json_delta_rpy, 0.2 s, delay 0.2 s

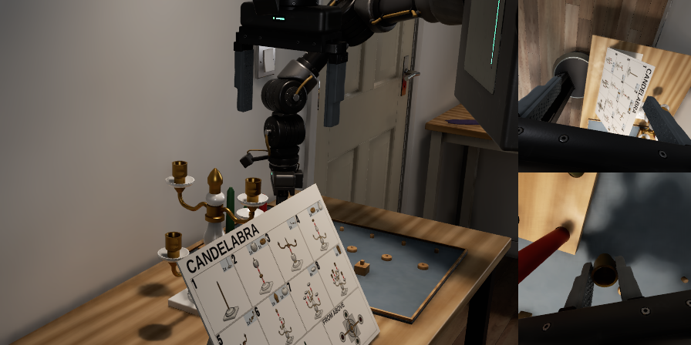R 439 -458 876, 0 0 -100, 12 -99 0, 29. L 419 295 1308, 0 0 -100, 87 -50 0, 110. Camera 399 1166 1507, 5 -95 -31, -100 -7 3

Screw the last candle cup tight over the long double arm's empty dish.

{"right": {"position": {"x": -3.2, "y": 8.8, "z": 30.1}, "rotation": {"roll": 0.0, "pitch": 0.1, "yaw": 8.3}, "grip": 0.16}}
